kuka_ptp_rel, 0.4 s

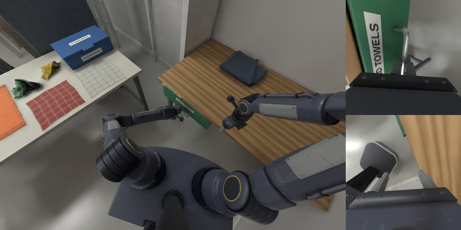R joints 6 26 11 125 -42 39 -1, 363 -196 952, 0 0 -100, 64 -77 0, 80. L joints 57 111 55 91 -160 36 -47, 545 87 689, 61 -35 -71, -62 35 -70, 12. Torso joints 588. Base. Head 15 62. Camera 35 17 1583, 45 12 -88, 26 -97 0

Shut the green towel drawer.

L: PTP_REL {A1 -1.12, A2 0.04, A3 0.31, A4 -1.12, A5 0.57, A6 -0.26, A7 0.01}
L: GRIP(8.0)
